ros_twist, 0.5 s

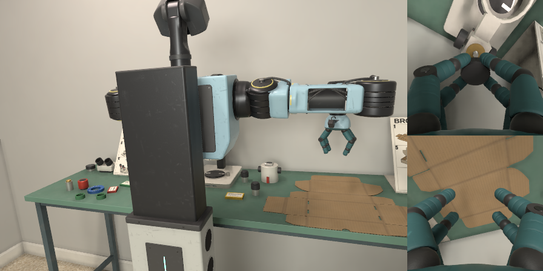R 379 -461 960, 0 0 -100, 34 94 0, 50, tips 19 -33 131, 19 33 131, -19 33 131, -19 -32 131. L 584 47 1016, 2 2 -100, -48 88 1, 10, tips 19 13 130, 19 -13 130, -19 -18 131, -19 19 131. Base. Camera -753 -345 1262, 92 33 -20, 32 -94 -7

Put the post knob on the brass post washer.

right_twist: {linear: {x: 0.000, y: 0.000, z: 0.000}, angular: {x: 0.00, y: 0.00, z: 0.00}}
right_gripper: {position: 0.050}
right_thumb: {thumb_x: 0.000, thumb_y: 0.000, thumb_z: 0.000}
right_index: {index_x: 0.000, index_y: 0.000, index_z: 0.000}
right_middle: {middle_x: 0.000, middle_y: 0.000, middle_z: 0.000}
right_ring: {ring_x: 0.000, ring_y: 0.000, ring_z: 0.000}
left_twist: {linear: {x: -0.004, y: -0.001, z: -0.065}, angular: {x: 0.02, y: 0.00, z: 0.00}}
left_gripper: {position: 0.000}
left_thumb: {thumb_x: 0.000, thumb_y: 0.000, thumb_z: 0.000}
left_index: {index_x: 0.000, index_y: 0.000, index_z: 0.000}
left_middle: {middle_x: 0.002, middle_y: 0.002, middle_z: -0.002}
left_ring: {ring_x: 0.002, ring_y: -0.003, ring_z: 0.000}
cmd_vel: {linear: {x: 0.000, y: 0.000}, angular: {z: 0.000}}
